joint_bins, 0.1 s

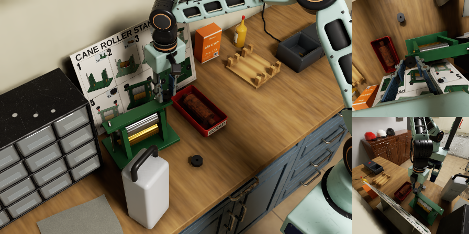R joints 25 53 53 84 -44 66 -136, 592 77 1004, 0 0 -100, 13 99 0, 34. Torso joints 430. Base. Camera -9 615 1876, 45 -44 -77, -68 -73 1

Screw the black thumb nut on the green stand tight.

127 127 125 128 130 127 139 0 128 128 128 128
